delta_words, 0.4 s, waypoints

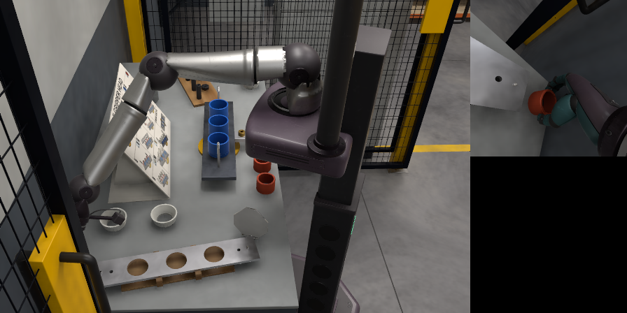R -431 996 730, -30 95 3, -9 0 -100, 53, tips 15 12 124, 24 81 125, 6 80 125, -10 42 57, -22 41 51. Base. Camera 1033, 0 63 77, 100 0 0

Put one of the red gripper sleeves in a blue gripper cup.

R up 5 away 1 close 15t500515498i499492499m500493499r499500499l501499501 B500500500
